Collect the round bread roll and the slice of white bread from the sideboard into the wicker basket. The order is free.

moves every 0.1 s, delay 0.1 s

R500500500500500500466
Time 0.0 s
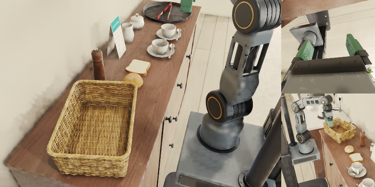C541 R544593480500600500531500595094e574567404

R498503501499502501500
R495508502499506502500
R492515505498510504500
R489521506497513506500
R487524508496515507500
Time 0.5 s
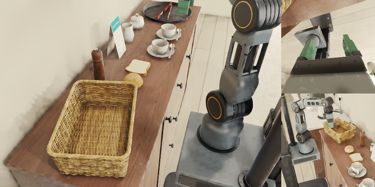C541 R542598482495600497541504591073e574567405

R486525508496517508500
R486525508497517508500
R487524508497517507500
R486524508497517507500
R486525508496517508500
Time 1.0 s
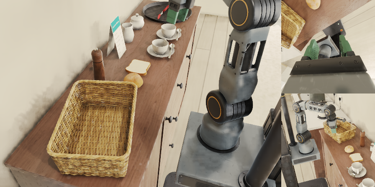C541 R534612486481598494566517573060e573567408

R486525508496516508500
R486525509497516508500
R486524508497517507500
R487524508497517507500
R487525509496517508500
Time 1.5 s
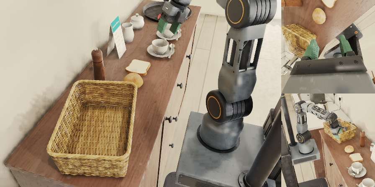C541 R527626490466594496582532547060e572568412

R487525509496517508500
R486524509497517508500
R486525509497517508500
R486526510497516507500
R486528510497516507500
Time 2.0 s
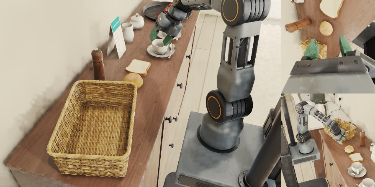C541 R519640495452588503587547516060e570568417

R484530510497517508500
R483533511496517508500
R482537512496516507500
R481540513497515507500
R484536511498512506500
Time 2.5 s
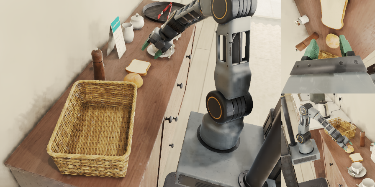C541 R510658501444581514580558486060e565571427

R488526509499508504500
R493515505500504502500
R497506501
hold
R500499500500500500500
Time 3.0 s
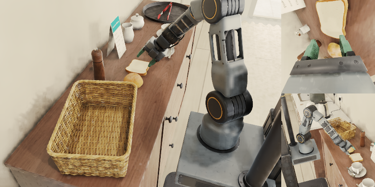C541 R506668504441579519575561476060e561575435

hold
hold
R495502503
R488505509
R481508515
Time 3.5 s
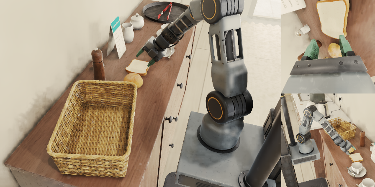C541 R504669506441579519575561476060e560575436

R477509518
R477511517
R480513516
R487513511
R494512504
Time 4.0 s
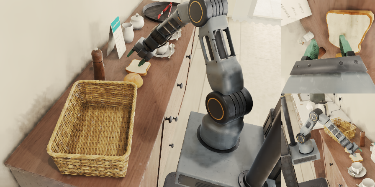C541 R493675514442579518576561476060e553582445

R499508500
R500504500
hold
hold
R501500500
R505500500
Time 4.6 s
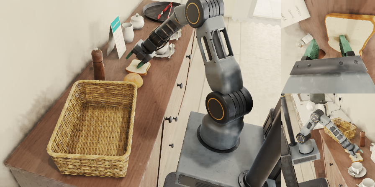C541 R492678515442579519575561476060e551584447

R510500499
R518500499
R525500498
R529500498
R530500499500500501500
